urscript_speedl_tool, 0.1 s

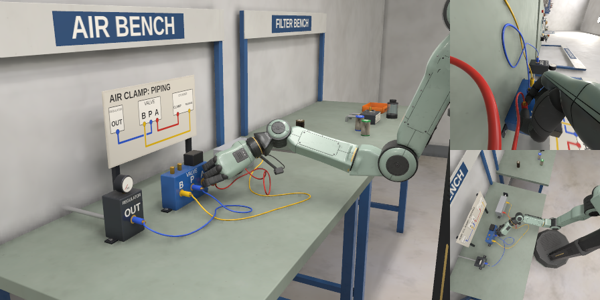R -64 456 1304, -72 58 38, -50 -6 -86, 2, tips 22 40 128, 24 68 131, 8 54 76, -13 51 67. Base. Camera 500, -1 26 96, 100 2 0

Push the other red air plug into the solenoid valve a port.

speedl(in_tool([0.000, 0.000, 0.000, 0.00, 0.00, 0.00]), a=5)
rq_move(255)
set_thumb([0.000, 0.010, 0.000])
set_index([0.000, -0.010, -0.010])
set_middle([0.000, 0.000, 0.000])
set_ring([0.000, 0.000, 0.000])
set_base([0.000, 0.000, 0.00])
